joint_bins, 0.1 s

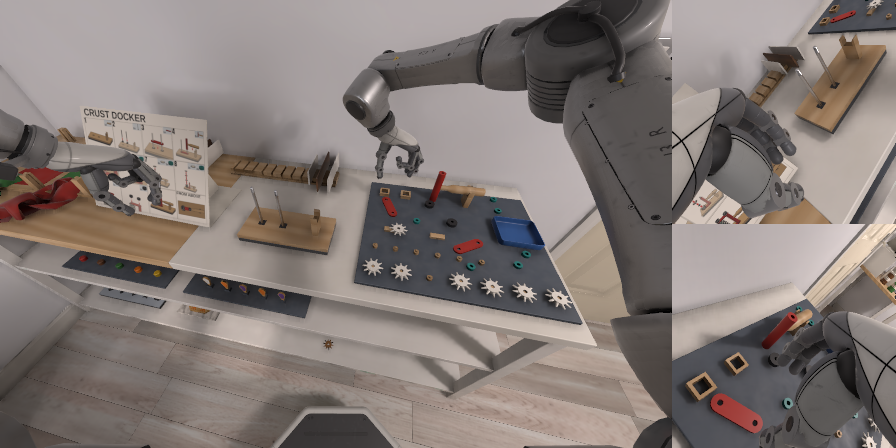R joints 107 34 -111 62 -86 93 -57, 713 -162 147, -1 0 -100, 16 -99 0, 69, tips 12 8 134, 26 93 136, 7 93 136, -11 43 72. L joints 120 107 -129 107 -55 43 145, 510 406 203, 0 0 -100, -78 62 0, 30, tips 15 -28 135, 26 -74 136, 7 -74 135, -11 -44 71. Torso joints 630. Base. Head 0 46. Camera 136 2 530, 70 0 -72, 0 -100 0

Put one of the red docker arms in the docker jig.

124 126 127 127 126 124 131 169 128 128 128 128 128 128 128 128 128 128 128 128 128 128 128 128 128 128 128 73 128 128 128 128 128 128 128 128 128 128 128 128 128 128 128 128 128 128
